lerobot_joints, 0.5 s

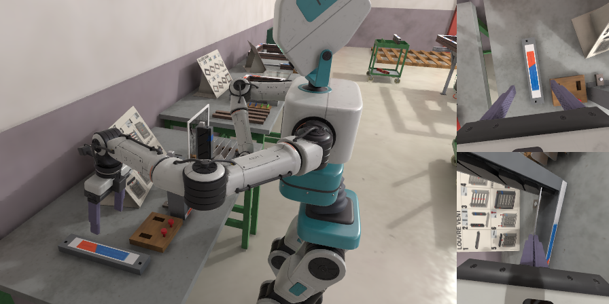R joints 90 -4 -131 109 -152 88 47, 473 7 64, 82 0 -57, -57 1 -82, 1. L joints 91 56 -90 76 86 -81 -159, 580 399 174, 20 0 -98, 0 -100 0, 95. Torso joints 352. Base. Camera 47 966 772, 26 -84 -47, -95 -30 2
{"right_j1.pos": 90.2, "right_j2.pos": -4.4, "right_j3.pos": -131.4, "right_j4.pos": 109.3, "right_j5.pos": -151.6, "right_j6.pos": 87.7, "right_j7.pos": 47.4, "right_grip.pos": 1, "left_j1.pos": 91.3, "left_j2.pos": 55.7, "left_j3.pos": -90.0, "left_j4.pos": 76.4, "left_j5.pos": 86.2, "left_j6.pos": -80.5, "left_j7.pos": -159.1, "left_grip.pos": 74, "t1.pos": 351.6, "forward.pos": 0.0, "left.pos": 0.0, "turn_left.pos": 0.0}

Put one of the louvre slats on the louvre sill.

{"right_j1.pos": 90.1, "right_j2.pos": -4.1, "right_j3.pos": -131.7, "right_j4.pos": 109.0, "right_j5.pos": -152.1, "right_j6.pos": 86.9, "right_j7.pos": 47.3, "right_grip.pos": 0, "left_j1.pos": 91.3, "left_j2.pos": 55.7, "left_j3.pos": -89.9, "left_j4.pos": 76.4, "left_j5.pos": 86.2, "left_j6.pos": -80.6, "left_j7.pos": -159.1, "left_grip.pos": 74, "t1.pos": 351.4, "forward.pos": 0.1, "left.pos": 0.0, "turn_left.pos": 0.0}
